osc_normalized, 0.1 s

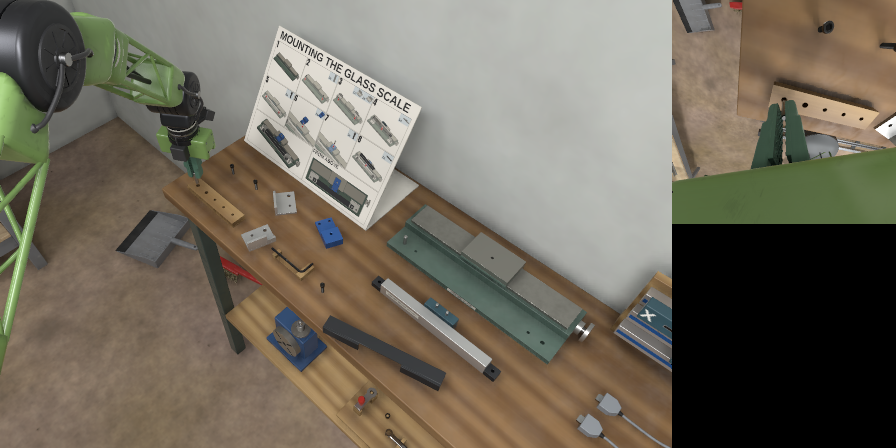R 982 171 924, 0 0 -100, 8 -100 0, 7. Base. Camera 255 -418 1851, 59 20 -78, 32 -95 0

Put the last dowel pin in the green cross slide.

[0.001, 0.000, 0.045, 0.000, 0.000, 0.000, 1.00, 0.000, 0.000, 0.000]
